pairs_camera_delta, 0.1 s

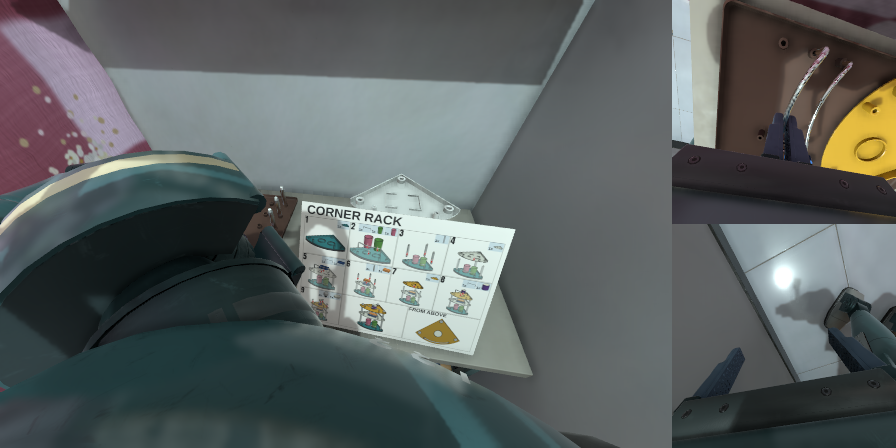R 236 921 413, 3 71 71, -94 -22 26, 110. L -536 44 647, 0 70 71, 10 -71 70, 4. Base. Head 52 46. Camera 1381, 0 -70 -72

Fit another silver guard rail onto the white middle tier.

R: position x=+0 y=+0 z=+0 | L: position x=+23 y=-17 z=-7 rotation rx=+0.3 ry=+0.2 rz=+0.2 grip=-4 | base forward=+0 left=+0 turn_left=+0.0
